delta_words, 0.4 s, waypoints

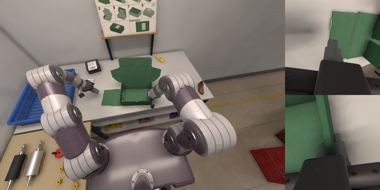R 81 724 456, -1 90 44, 100 0 3, 13. L -359 677 465, 40 90 16, 91 -40 -3, 0. Base. Head -11 57. Camera 751, 0 84 54, 100 0 0

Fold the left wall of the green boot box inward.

R right 1 away 1 tipleft 1 close 10 L down 5 tipaway 0 B500500500
